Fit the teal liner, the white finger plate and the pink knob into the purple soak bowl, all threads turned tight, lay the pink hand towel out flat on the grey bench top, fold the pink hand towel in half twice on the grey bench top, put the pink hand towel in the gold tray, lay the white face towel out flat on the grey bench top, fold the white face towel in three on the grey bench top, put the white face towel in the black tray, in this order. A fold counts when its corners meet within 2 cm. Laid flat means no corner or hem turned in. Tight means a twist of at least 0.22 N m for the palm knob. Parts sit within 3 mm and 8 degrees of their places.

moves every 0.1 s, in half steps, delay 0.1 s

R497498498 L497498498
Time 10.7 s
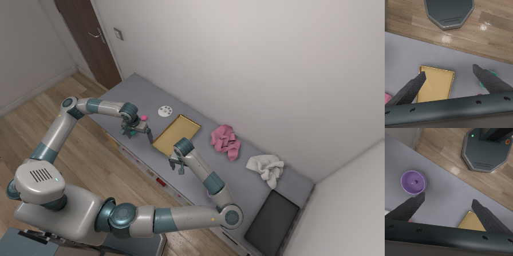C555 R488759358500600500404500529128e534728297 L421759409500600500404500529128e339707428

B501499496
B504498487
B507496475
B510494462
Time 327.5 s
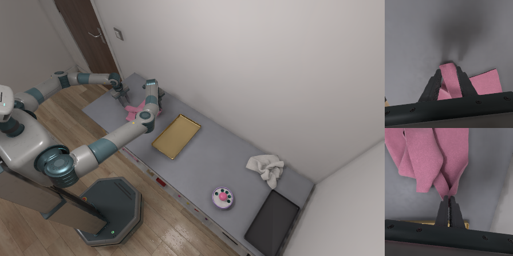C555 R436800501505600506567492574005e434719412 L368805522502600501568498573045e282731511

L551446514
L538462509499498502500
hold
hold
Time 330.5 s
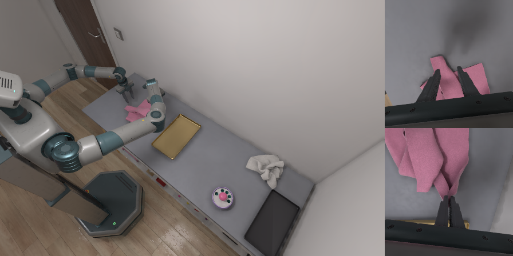C555 R436800501504600505567493574005e447720414 L375799524500600500567500574045e290729527

L537512516499494502500
L563522529496490502500
L580528539495488504500
L587530543495486504500
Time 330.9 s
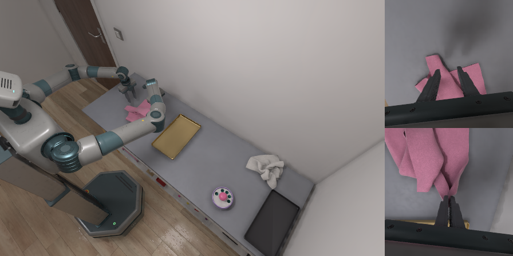C555 R436800501504600505567493574005e447720414 L382801528499600498564502576045e300730524

L584532544497486505500
L573542538498488503500
L561550535499490502500
L539554525
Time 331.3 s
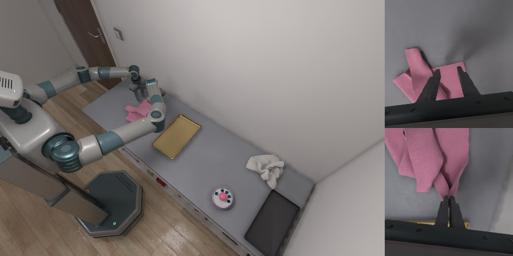C555 R436800501504600505567493574005e447720414 L397808535496600494558507581045e319731517

L521546515
L507528505
L502512501
hold
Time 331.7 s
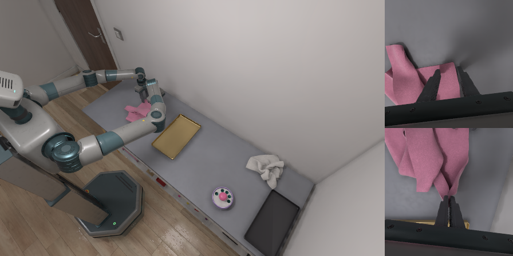C555 R436800501504600505567493574005e447720414 L401816538496600494557507582045e324733513

hold
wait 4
L497496498
hold
hold
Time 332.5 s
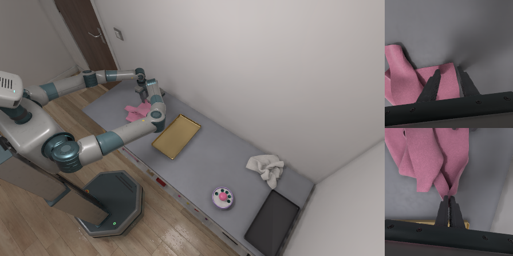C555 R436800501504600505567493574005e447720414 L401816538496600494557507582045e324733514

hold
L497504498
L495510497
L493516495
L495516497
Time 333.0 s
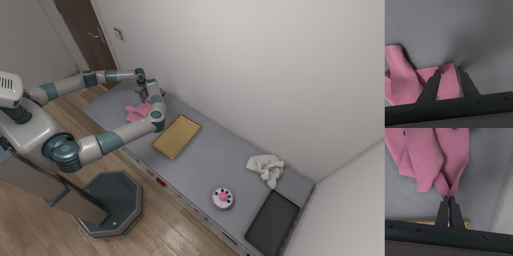C555 R436800501504600505567493574005e447720414 L401817538496600494557507582045e324734513

L495512497
hold
L497504498
hold
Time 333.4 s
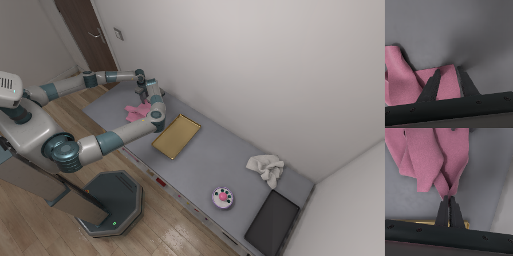C555 R436800501504600505567493574005e447720414 L400819538497600495557506582045e324734513

hold
L495504494500500500494
L493502493500500500490
L491502492501500498493
L490502490501500498490
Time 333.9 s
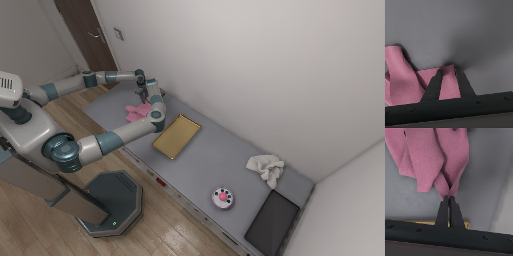C555 R436800501504600505567493574005e447720414 L400819538497600495557506582032e322734514

L491502489
L491502489502500501495
L491502489
L492502490501500498493
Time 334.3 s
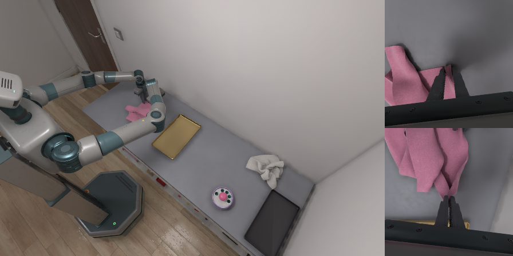C555 R436800501504600505567493574005e447720414 L399819536497600496557505582020e320735514

L492502490501500498500
L492502490501500498496
L491502489
L491502489500500500497
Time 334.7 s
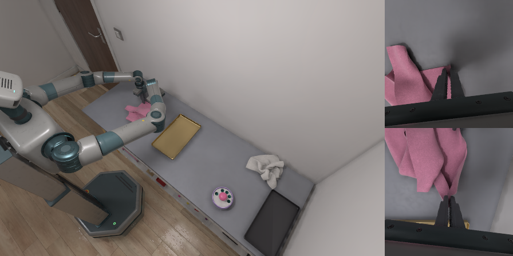C555 R436800501504600505567493574005e447720414 L398819535498600496557504582008e318736515

hold
L495502494499500502503
hold
L497502498500500500495
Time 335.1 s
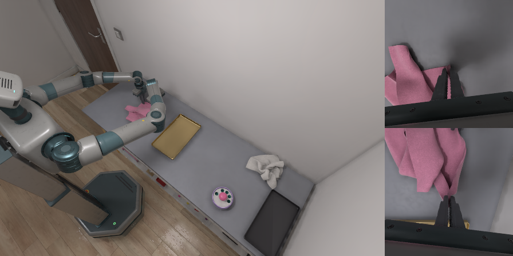C555 R436800501504600505567493574005e447720414 L397819534497600496557505582007e317736516

L497502498
L497502498
hold
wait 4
R509482494 L499480497504502498500
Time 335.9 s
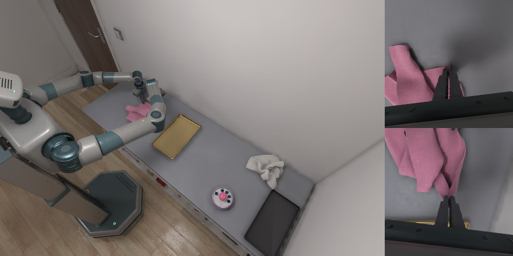C555 R436800501504600505567493574005e447720414 L397819534498600496557505582004e317736516

R522464489501498498500 L501454498508504496500
R536438483504498498500 L504420501510506492500
R543422481505496496500 L509396501511508491500
R545412485506498495500 L510384502512508489500
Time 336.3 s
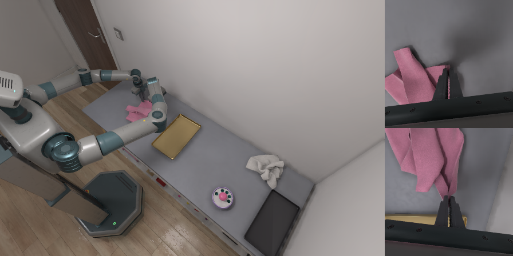C555 R441791499506600507566491574005e452715410 L398808535502600501559498581004e313731520

R541408494507498493500 L514382505515508489500
R534404504508498491500 L514382512514506490500
R530402509508498491500 L515382517511504491500
R528400509510498490500 L516382519511504491500
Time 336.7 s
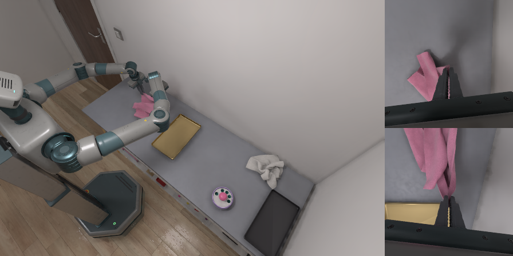C555 R448775499510599512565485575005e456706406 L401787536508599509562488578004e310722524

R526398511510498490500 L516382519511504491500
R528398512510498490500 L516382519513502492500
R528398512508500491500 L516382519513502492500
R526398511510500492500 L516384519513502492500
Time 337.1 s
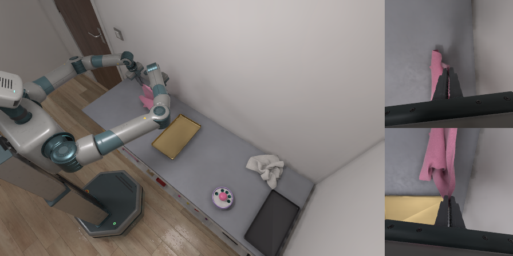C555 R453758501515597518563477574005e457697405 L404767540514598516562479575004e310712526

R524398512511500491500 L517384517513502492500
R520398509510500490500 L515380517511502491500
R518398510510500490500 L513378516511500491500
R514396512508500491500 L511380515511500491500
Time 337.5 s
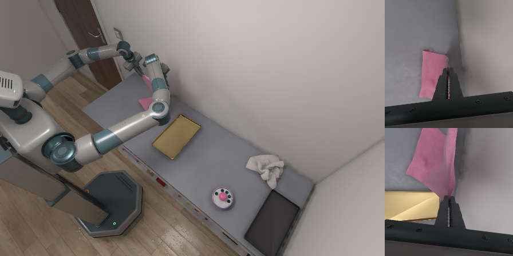C555 R456740504519595524561469573005e457688404 L408746543520596522562471573004e311702527

R511396512508500491500 L514382515513500492500
R512394511508500491500 L513382514513500492500
R514392507510500490500 L511382515513500492500
R513392506510500490500 L509382516511500491500
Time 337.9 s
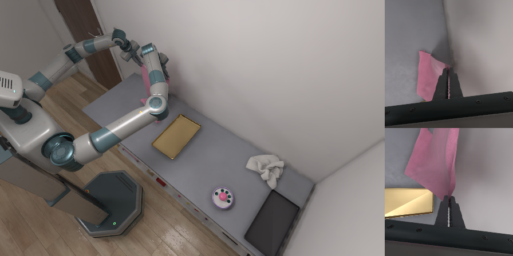C555 R459722506524593529560463571005e456679405 L410726546525593528560463571004e313691527

R510394507510500490500 L507382515511500491500
R512404508508502491500 L507388515510498492500
R513414506507502493500 L506400512510498492500
R511432505506502495500 L506420509
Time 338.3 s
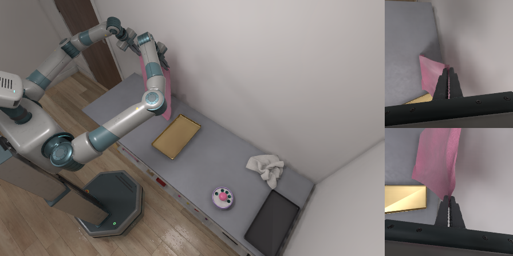C555 R460705508528590534558456569005e454670405 L412706548529590533558456569004e315680525

R509448504505500493500 L503440507508500496500
R504470501503500495500 L499464504
hold
hold
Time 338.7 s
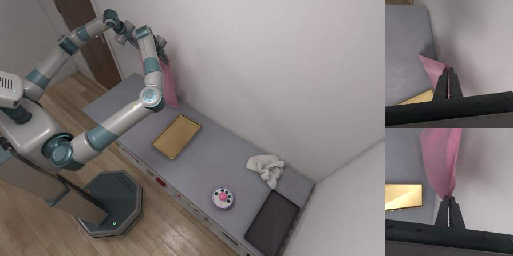C555 R461698509529589536557454568005e453667405 L413699549531588536557453567004e315676524

hold
R502500497
hold
hold
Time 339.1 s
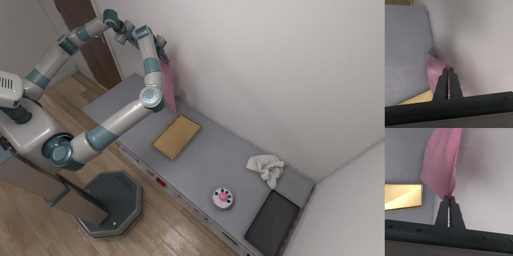C555 R461698509529589536557453568005e453667405 L413698549531588536557453567004e315676524

hold
hold
hold
hold
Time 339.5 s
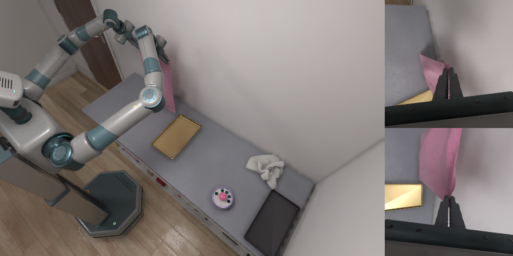C555 R461698509529589536557453568005e453667405 L413698549531588536557453567004e315676524

hold
hold
hold
hold
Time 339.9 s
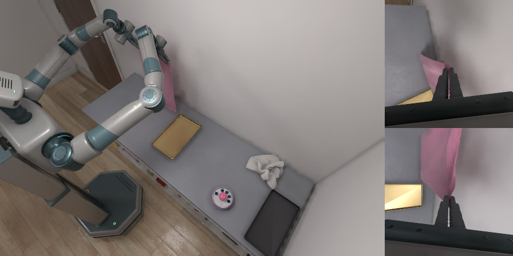C555 R461698509529589536557453568005e453667405 L413698549531588536557453567004e315676524

hold
hold
hold
hold
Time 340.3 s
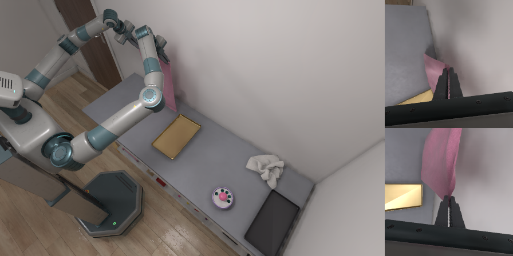C555 R461698509529589536557453568005e453667405 L413698549531588536557453567004e315676524

hold
hold
hold
hold
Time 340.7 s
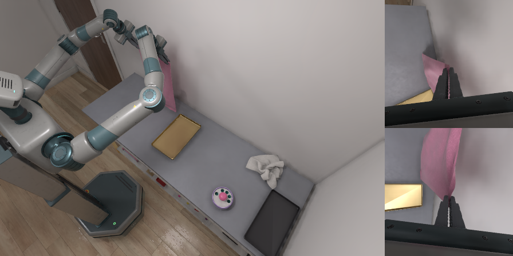C555 R461698509529589536557453568005e453667405 L413698549531588536557453567004e315676524

hold
hold
hold
hold
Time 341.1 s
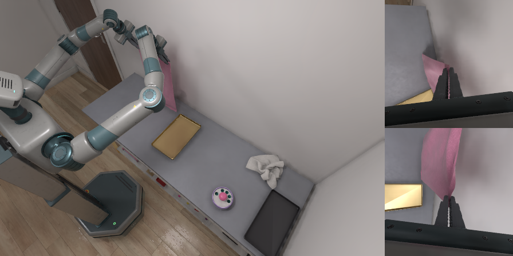C555 R461698509529589536557453568005e453667405 L413698549531588536557453567004e315676524

hold
hold
hold
hold
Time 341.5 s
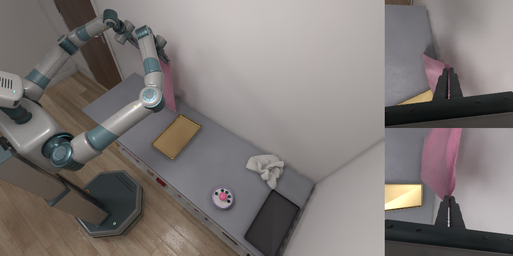C555 R461698509529589536557453568005e453667405 L413698549531588536557453567004e315676524

hold
hold
hold
hold
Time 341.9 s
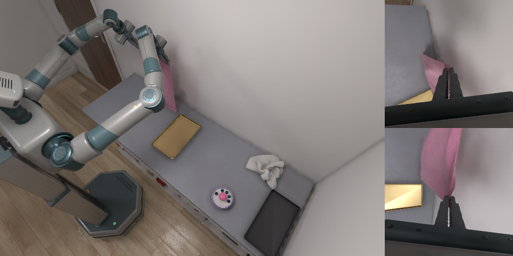C555 R461698509529589536557453568005e453667405 L413698549531588536557453567004e315676524

hold
hold
hold
hold
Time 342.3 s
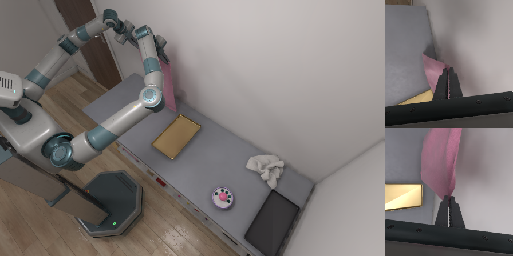C555 R461698509529589536557453568005e453667405 L413698549531588536557453567004e315676524

hold
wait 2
R489506485498502499500 L485508487499498502500e491502503
R474514470497502501500 L473516472
R455526449495500504500 L458526452495500504500
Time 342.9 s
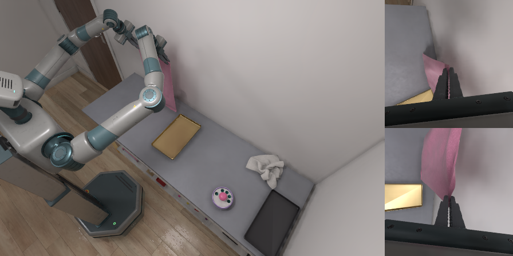C555 R461699508530589536557454568005e454667404 L412699548531588536557453567004e313676525

R442534436494500505500 L450534436494500505500
R439540426491500506500 L442540429493500507500
R441544427491500506500 L439544426492502509500e465518515
R442548429490500508500 L438546428492504509500e461504514
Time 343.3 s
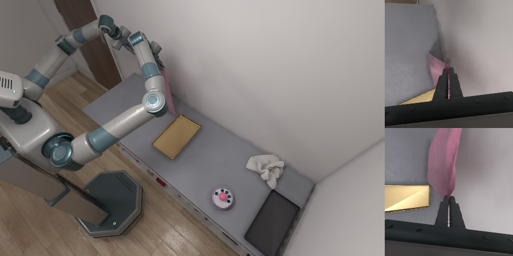C555 R451704498527590533558457569005e458670397 L404705537528590533558456569004e307680528

R439550431490500508500 L438548428490504510500
R437552430489500509500 L437550430490504510500e459496510
R438554428490500508500 L439554431490504510500e462498510
R441558430490500508500 L439556433493504510500
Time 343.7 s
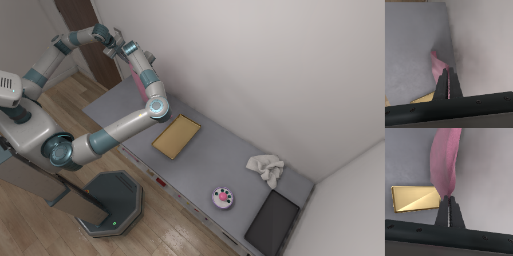C555 R441713486524593528560463571005e462674393 L393713525525593529562462569004e299679530

R446560434490500508500 L442560433492506509500
R446564434490500508500 L445564432493506510500
R447566436490500508500 L445564435492506509500
R445566435490502508500 L447564436493506510500
